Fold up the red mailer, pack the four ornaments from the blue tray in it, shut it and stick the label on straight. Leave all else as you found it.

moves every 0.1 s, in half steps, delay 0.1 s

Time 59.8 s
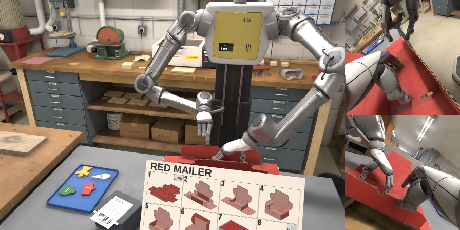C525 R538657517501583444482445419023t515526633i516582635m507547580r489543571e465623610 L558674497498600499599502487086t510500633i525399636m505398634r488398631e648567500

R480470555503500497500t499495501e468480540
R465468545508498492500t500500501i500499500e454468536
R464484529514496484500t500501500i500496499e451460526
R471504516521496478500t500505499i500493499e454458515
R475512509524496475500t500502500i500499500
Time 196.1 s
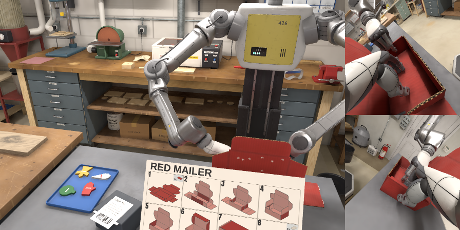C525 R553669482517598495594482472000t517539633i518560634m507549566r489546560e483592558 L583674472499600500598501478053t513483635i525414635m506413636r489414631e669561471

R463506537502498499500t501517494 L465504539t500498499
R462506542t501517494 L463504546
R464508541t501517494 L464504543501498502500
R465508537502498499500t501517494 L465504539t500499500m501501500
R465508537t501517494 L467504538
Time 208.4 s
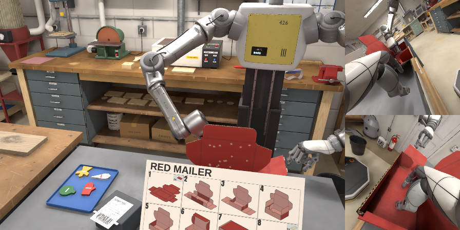C525 R550675497499600501596502473029t514521634i517584634m507547579r489543571e478584559 L622666486471596505594529485031t513482634i516416635m507453581r489457571e727570494

L458500499500502500500
L459476501504500513500
L468462503504500522500
L471460502504500522500
L469462502503500520500
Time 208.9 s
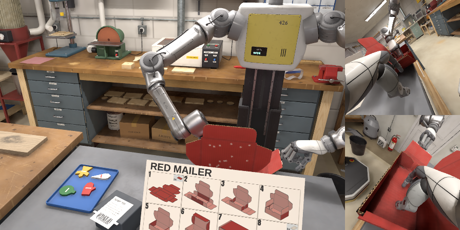C525 R550675497499600501596502473029t514521634i517584634m507547579r489543571e478584559 L614662486464593507592537484034t513484634i516414635m507453581r489457571e722572491

L464466504503500518500
L458470506502500514500
L454472505501500510500
L455476504500498508500
L472486504
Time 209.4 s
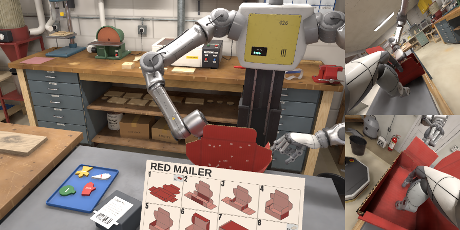C525 R550675497499600501596502473029t514521634i517584634m507547579r489543571e478584559 L604654487452588509586548485034t513484634i516414635m507453581r489457571e721576492

L490494501501500502500
hold
hold
hold
hold
L472498506
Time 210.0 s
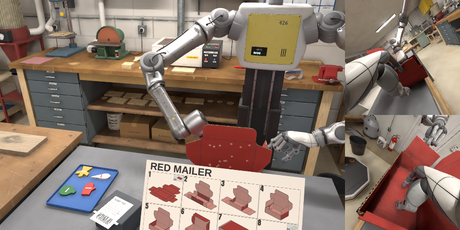C525 R550675497499600501596502473029t514521634i517584634m507547579r489543571e478584559 L600652487450586509585550486034t513484634i516414635m507453581r489457571e720578492

L447494513i499501500
L440496515501500502500
L446500513500500506500t500499500i500501500
L453510511502500514500
L459518509503500518500
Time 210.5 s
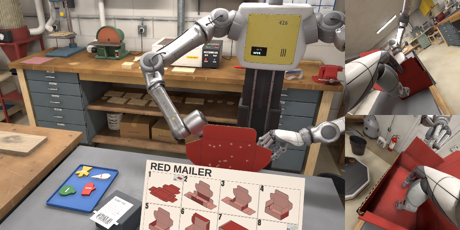C525 R550675497499600501596502473029t514521634i517584634m507547579r489543571e478584559 L588652490447585510583553486033t513484634i516417635m507453581r489457571e713584491

L461522509503500518500t500499500
L463522510502498514500i500499500
L469516509498498494500t500499500
L479510506495500474500t500499500
L483504505493500467500
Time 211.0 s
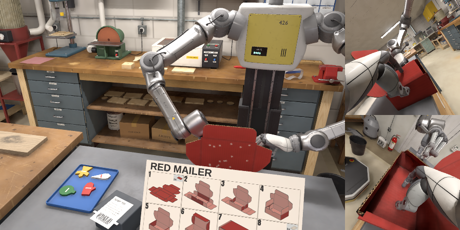C525 R550675497499600501596502473029t514520634i517584634m507547579r489543571e478584559 L579656492443581510580558487031t513483634i516418635m507453581r489457571e706596494

L485504504494500464500
L483504505494500464500t500499500
L483504505494500464500t500498500i500501501
L487510504494500464500t500496499i500503500m500500499
L488516501494500464500t501490499i501510499m500500497r500499498e428446458
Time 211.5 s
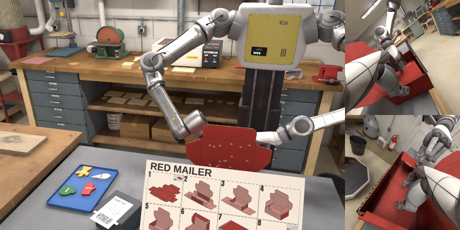C525 R550675497499600501596502473029t514521634i517584634m507547579r489543571e478584559 L576659493472596505594529484029t513481634i516418636m507453581r489457571e695583482

L492522500493500467500t501483497i502517497m500500496r500500497e428454466
L496528501493502469500t502479495i503521495m500500496r500500497e430460474
L498532501495502474500t502473492i503524492m500500497r500500497e437472482
L498534501497500480500t502475493m500500497r500500497
L498524501499500490500t502475493i502514496m500500497r500500497
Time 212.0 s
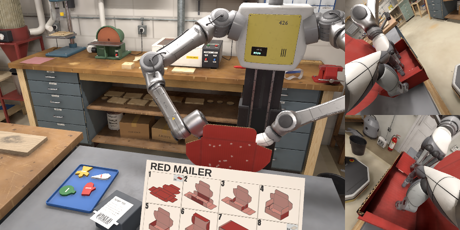C525 R550675497499600501596502473029t514520634i517583634m507547579r489543571e478584559 L577666492499600500599501483010t515470632i518436632m507453575r489457567e678572474

Lt501482496i501506500m500500497r500500497
Lt500488498i499497502m500500497r500499497
L493508504500500500500t499493499i498493502m500500497r500499497
Lt499497500i498490503m500499497
Lt499499500i499492502r500499498
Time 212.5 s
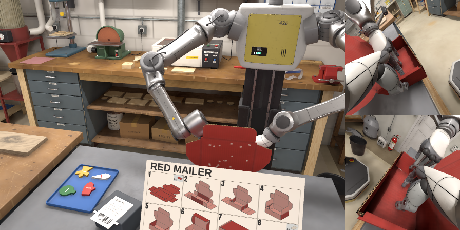C525 R550675497499600501596502473029t514520634i517583634m507547579r489543571e478584559 L577667492502600499599497483010t515470633i517435633m507453570r489456562e674570473

Lt499500500i500495501m500499500r500498499
Lt499500500i500497500m500500502r500499501
L498502501t499500500i500498500m500500503r500500503
Li500498500m500500504r500501504
Lt500498500i500501500
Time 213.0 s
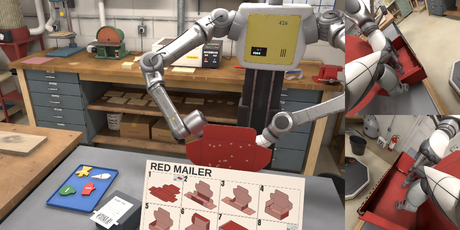C525 R550675497499600501596502473029t514521634i517584634m507547579r489543571e477584559 L576668492502600499599498483018t515474634i517427634m507452571r489455563e674571474

Lt500495499i500504500
Lt500491498i501508499m500500498r500500498
L498502501500502492500t501482495i502516495
L496504501495506476500t502473491i503524491m500500497r500499498
L494508502494506471500t502474491m500499498r500499498
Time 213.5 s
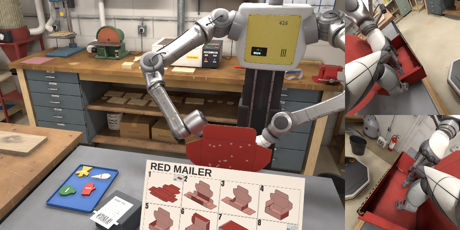C525 R550675497499600501596502473029t514520634i517584634m507547579r489543571e477584559 L577668492507600499598493482010t515469633i518435633m507452571r489455563e672570473

L494516502494504472500t502472490i503515495m500499498
L499516502497502480500t502472490r500499498
L502516501t503473491i503516495m500500499
L506516500t502472490i502516494
R495520504501500504500 L508516500t503472490
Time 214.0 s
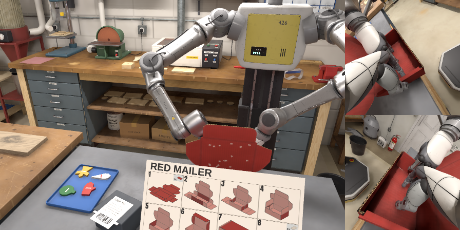C525 R550675497499600501596502473029t514521634i517584634m507547579r489543571e478584559 L577669492523597495595477481007t515469633i519440632m507452568r489453560e656559471

L510514499500500500500t503472490
L508508498501500504500t503472490
L508506498502500508500t503473490
L506502500502500508500t502475491
L502502501502500506500t502476491
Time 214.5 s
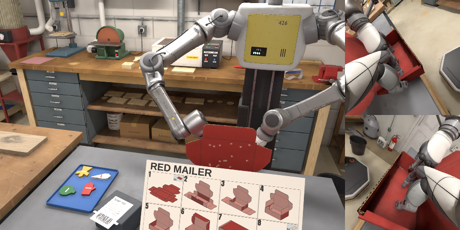C525 R550675497499600501596502473029t514521634i517584634m507547579r489543571e478584559 L578669492519598496596481481002t516465632i518441631m507452568r489453560e660561471

Lt502475491i503518492
Lt501476492
Lt502476491
Lt502476491
Lt502476490i498518491
Lt503476490
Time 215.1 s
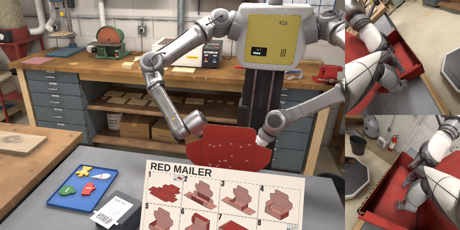C525 R550675497499600501596502473029t514521634i517584634m507547579r489543571e477584559 L578669491517598496597482481000t517462633i524443632m507452568r489453560e663562471

L499498502502502508500t502481493i498512494
L502488501504502515500t502485495i499509496
L502486501505502524500t502487496i500506498
L502490501507500531500t501490497i500505498
L504492501507500533500t501491497
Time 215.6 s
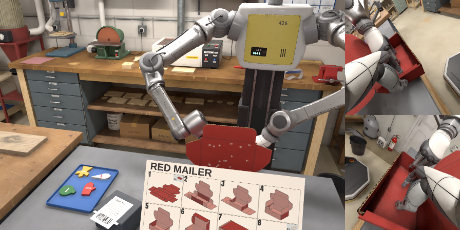C525 R550675497499600501596502473029t514521634i517584634m507547579r489543571e477584559 L578668492507600498598492480000t516463633i518442632m507452568r489453560e671566472

L506496500507500533500t502489497i501507498
L504502501505500526500t502490498
L502508501503500512500i501506498
L501514502501500504500t501491498
L499518502t501492498
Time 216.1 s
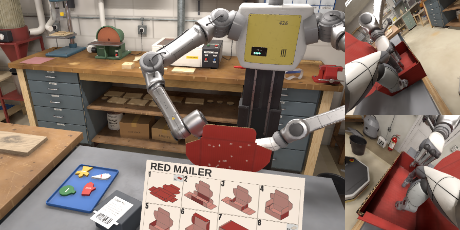C525 R550675497499600501596502473029t514520634i517583634m507547579r489543571e477584559 L579667492483599503596517480000t516462634i518441633m507452568r489453560e687578478

L499522502
L498524501
L500520500t501492498i501506498
L500520500t501490497i501503499
Lt501490497
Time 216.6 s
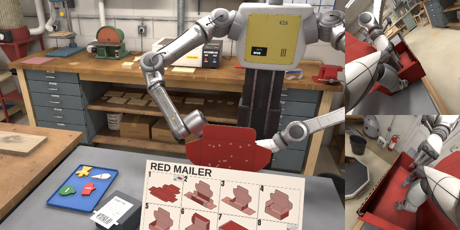C525 R550675497498600501596502473029t514520634i517583634m507547579r489543571e478584559 L578669492482598503596518480000t516463634i518442633m507451567r489453560e687580479

hold
Lt501490497
Lt501490497i500504499
Lt501490497
R495514504 L500514500t501484495i501510497
R497506503 L500504500t502481494i502512495
R484502496i500502501 L488500493t502481494i502513495
R468502488 L467502484t501481493
R458504483t500499500i500502501m500500501r500500501 L455502481t501482493
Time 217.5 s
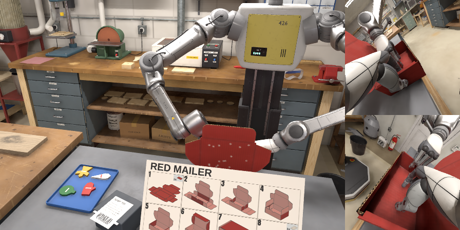C525 R548675496498600501596502473032t513517634i517584634m507547579r489543571e477584559 L578669491483598503596518480000t517462633i518441633m507451568r489453560e686579478

R453502482i499504501 L455502481t501482493
R453502480499502502500m500500501 L457502481500502500500t501482493
R452502478i499505501 L457502479t501482493
R452504478 L457504479t501482494
R455504479501502502500 L459504478t501482494
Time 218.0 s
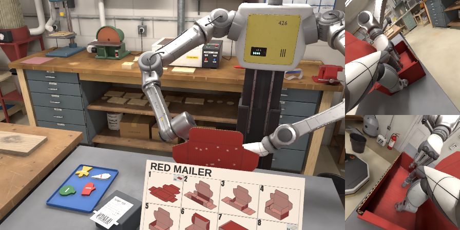C525 R536675491498600501596502472033t513516634i516585635m507547580r489543571e476584561 L565669485483598504596517479000t517462633i518442634m507451567r489453560e672575475

R455504481i499503500 L459502478t501482493
R455504479 L457502481t501481493
R467504484 L467502486t501481493
L486502496t501482494
R498502501 Lt501482494i502513494
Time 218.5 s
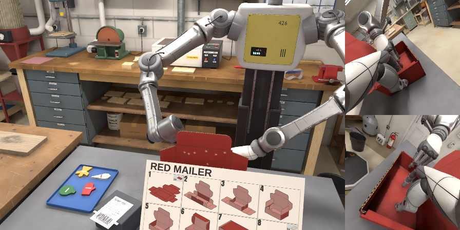C525 R525675485499600501596502472034t513516634i516586636m507547580r489543571e477585561 L555669480483599504596517479000t517462633i518442634m507452567r489453560e658571474

Lt501482494
Ri500501500 Lt501482494
Lt501482493
R492504502 L501502502500502500500t502475490i504520490
R481506505 Lt502474490
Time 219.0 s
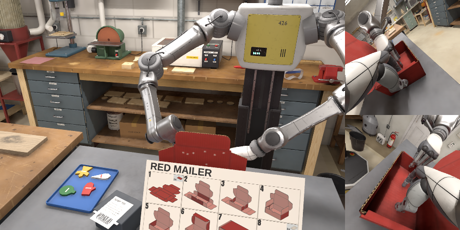C525 R524675485498600501596502471035t513516634i516587635m507547580r489543571e477584561 L554669479483599504596517479000t517462633i518442633m507452567r489453560e658571474

R477512506i500499500 Lt501488496i502510496
R481518505i500495500 Lt500501500i500499500
R488522503i500491500 L503478503
Ri500488500 L505440505i500501500
R493520504i501486500 L509422495501496502500
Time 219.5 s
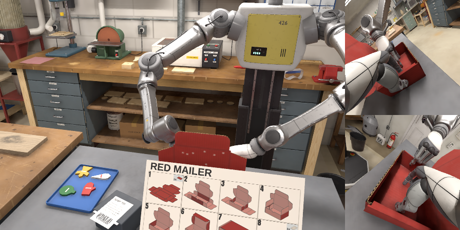C525 R521675485499600501596501472038t513517634i516595635m507547580r489543571e477585562 L554665480483599504596517478002t516463634i518439634m507452568r489453560e658570474

Rt500498500i501484500 L515430486502494506500t500501500i500502499
Ri501482500 L525452478501488512500t499505500i499496500m500500502r500501502
Ri501481500 L538478471501482518500i499492501r500502505
Ri501480499 L547494466500478523500t499504501i499492502m500501507r500501506
Ri501479499 L546498464498476523500i499495501m500501504r500501506
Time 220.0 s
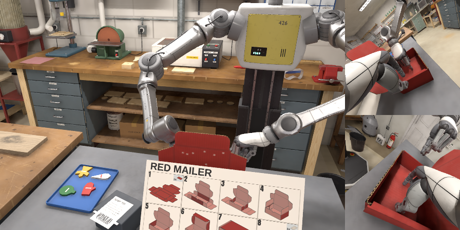C525 R522675485500600501596500471038t513516634i516593635m507547580r489543571e477585562 L561651474473596502596527489008t516467633i517435635m507452570r489455564e675569473

Ri501478499 L542502465498474523500t499504500i499495500m500503505r500501505
Ri502479498 L543504467500474523500i500496500m500502504r500501504
Ri502479498 L541506468500476523500i500497500
L538506466498476523500m499500502
L538506466498474523500t500503500i500496500m499499502
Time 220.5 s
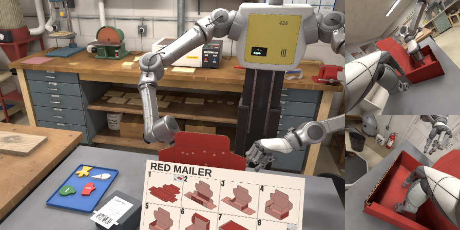C525 R522675485500600501596500471034t513515634i516583635m507547580r489543571e477586562 L572650464454588493588547510014t515471634i517428635m507455577r489456571e698593489

L537506469498474523500t499507500i500493500
Rt500501500i502486499 L527504478499480517500t499509500i500490500
Ri502487499 L512504490t498511500i499489500m500499501
Lt498511500i499489500
Rt500501500i502488499 Lt498511500i500490500
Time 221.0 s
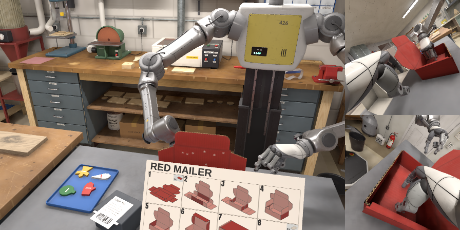C525 R522675485500600500596500471033t513516634i516583635m507547580r489543571e477586562 L579651458444581484578559523032t513483634i516415635m506453580r489456571e706610506

Rt500501500 Li500493500
Ri502489499
Rt500501500
Ri502490499
Ri501490500
Ri501491500 Le497492490
hold
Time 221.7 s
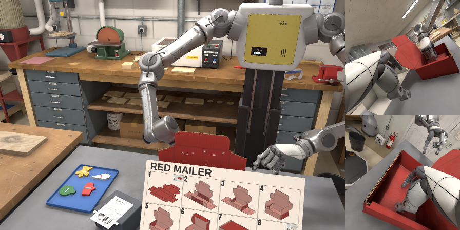C525 R522675485500600500596500471033t513516634i517583635m507547580r489543571e477586562 L579651458444581484578559523046t512492634i516406635m506453580r489456571e705610506

hold
Rt500499500i502492500
hold
R492522508i501492500
Le490504501
Ri501493499 L485500483e473508491
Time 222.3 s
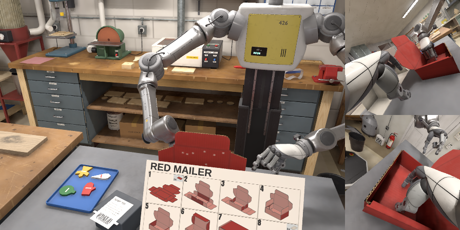C525 R521675485500600500596500471033t513516634i516584636m507547580r489543571e477586562 L579651458444581484578559523046t512492634i516406635m506453580r489456571e705609505

L461502451e440508477
L444502449500500500500e425506469
Ri501493500 L442500479e432504473
Ri501494500 L458496512e456504485
Ri501494501 L481490536e486502494
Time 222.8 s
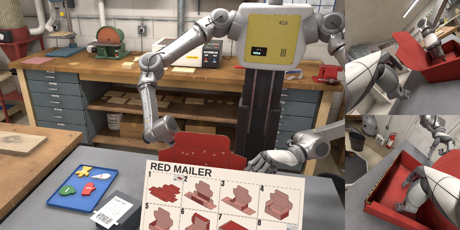C525 R521675485500600501596500471033t513516634i516585635m507547580r489543571e477585562 L567651450443581484577559523046t512492634i516406635m506453580r489456571e694610501

L498492551e505502503
Rt500499501 L504496557e515504508
L499500556e511506509
Ri501495500 L487498549i501499500e501506504
L474498541500494500500e490506501
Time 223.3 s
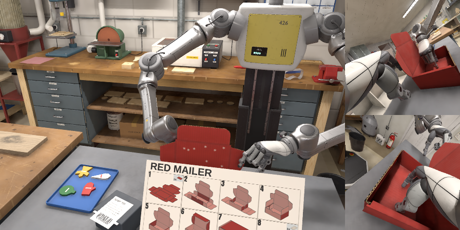C525 R521675485500600500596500471034t513516634i516584636m507547580r489543571e477586562 L567650463444581484577559523045t512492634i515407635m506453580r489456571e696610502

Rt500500499 L468496534500482500500e480508502
Ri501496500 L464494529500474500500e471512502
L462494521500470500500i502496500
L461494515499468498500
L458494512499466498500i502494500
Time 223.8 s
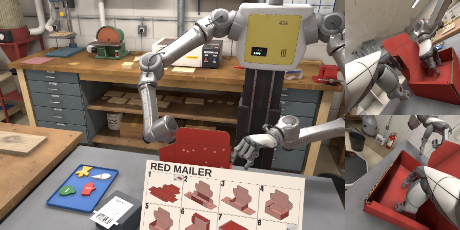C525 R521675485500600500596500471034t513516634i517584635m507547580r489543571e477586562 L559649469448581472570559540044t512492634i516410635m506453580r489456571e691614503

Ri500497501 L459496509498466499500i502493500
Rt500500501 L462500506498466499500
L463500502499464498500i501493500e428530531
L464502498499464498500e423526530
L464504491499470498500i500496500e427520529
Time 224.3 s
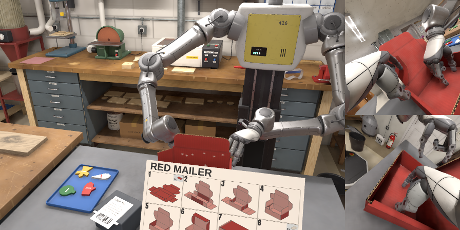C525 R521675485500600500596500471034t513516634i516585636m507547580r489543571e477586562 L551648470458581458556559558046t512492634i517406636m506453580r489456571e674622510

L466506482499478498500e435510518
Rt500499500 L474504482499486498500i499498500e452500507
L489502489
Ri501496500 L501502510500498500500
L508502537i500498499
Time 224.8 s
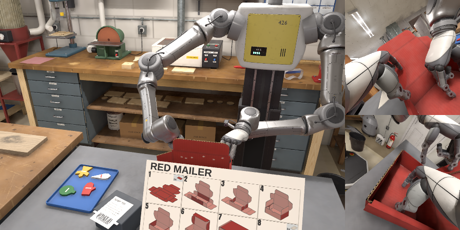C525 R521675485500600500596500471034t513517634i516585636m507547580r489543571e477586562 L544649466467581451545559567047t512492634i517405636m506453580r489456571e660625514

R494498508 L518494557
R492456515t500499499i501497500 L531482566e531516521
R496414514 L530482556505506495500t501497500i500503500
R503394512i500502500 L514494536513516486500t500498500i500505501
R494412514499504496500t500500501i499504500 L498502521517522481500t500490500i500513501m500500498r500500499
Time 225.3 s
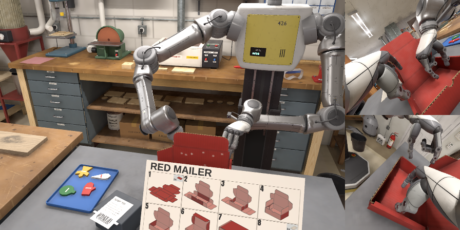C525 R519663487498600501596503471033t513515633i517582636m507547580r489543572e472578564 L549647480468583455548556567045t512490634i516406635m506453580r489456571e666629519

R467444515496512485500t500500501 L489506513519522480500t500499500i500502500m500500501r500501500
R447468517491516475500t500499501i500503500 L487506514519522480500t500498500i500502500m500500501
R438476522490518472500t500499500 L486506516519524480500t500498500i500502500r500500501
R438476522490518472500t500498500i500502500 L486504518519524480500i500505500
R438476522488520472500 L488502518519522480500i500505500e480456450
